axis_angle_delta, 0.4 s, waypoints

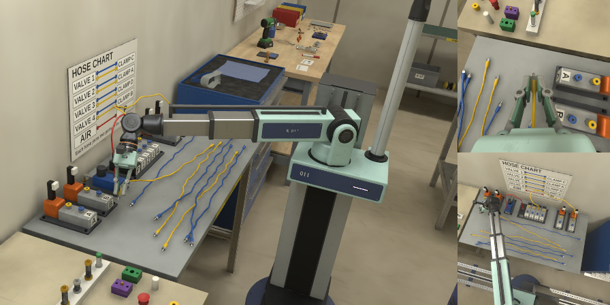R 520 -618 138, 63 17 -76, 27 -96 1, 11. Base. Camera 1712 33 1020, -86 -22 -46, -30 94 12

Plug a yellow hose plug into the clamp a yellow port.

position: 2.0 0.0 9.0; rotation: -0.31 0.66 0.68 30.8; gripper: 0.0
base: 0.0 0.0 0.0
